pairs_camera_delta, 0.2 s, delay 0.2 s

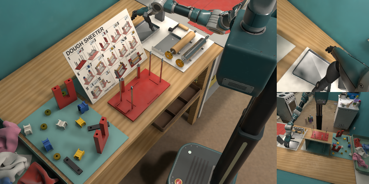R 25 -390 1738, 0 60 80, -76 -52 39, 96, tips 15 -30 112, 21 122 113, 4 123 114, -12 124 111, -29 120 90. Base. Camera 1220, 0 -60 -80

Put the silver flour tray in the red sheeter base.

position x=+0 y=+8 z=+13 thumb thumb_x=+0 thumb_y=-1 thumb_z=+0 index index_x=+0 index_y=+0 index_z=+0 middle middle_x=+0 middle_y=+1 middle_z=+0 ring ring_x=+0 ring_y=+0 ring_z=-1 little little_x=+0 little_y=+1 little_z=+0
